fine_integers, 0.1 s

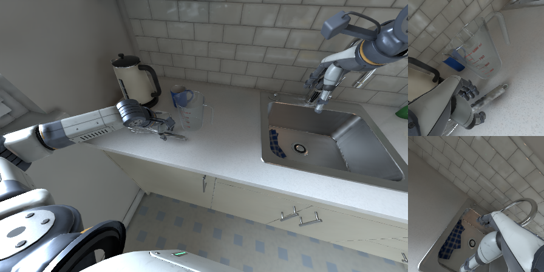R 514 -199 1157, 0 0 -100, 100 0 0, 96, tips 15 -12 123, 21 106 124, 4 106 125, -13 107 122, -28 104 102. L 445 264 940, 1 0 -100, -100 2 -1, 40, tips 15 -19 124, 21 -74 125, 4 -74 125, -13 -75 121, -27 -77 109. Head 14 50. Camera 114 19 1380, 62 16 -77, 25 -97 0
51408,-19874,115703,-22206,-22220,0,9600,1492,-1201,12307,2112,10562,12425,394,10631,12533,-1256,10666,12164,-2816,10434,10224,44540,26402,93988,-21995,22345,-66,4029,1524,-1898,12423,2087,-7423,12533,390,-7430,12523,-1269,-7485,12148,-2713,-7686,10879,2502,8792

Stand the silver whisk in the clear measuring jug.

51407,-19874,115704,-22206,-22221,0,9600,1492,-1200,12307,2112,10562,12425,393,10631,12533,-1256,10666,12164,-2816,10434,10224,44540,26402,93788,-21995,22340,-70,4025,1529,-1907,12424,2081,-7413,12529,394,-7447,12516,-1269,-7531,12144,-2705,-7692,10876,2502,8792
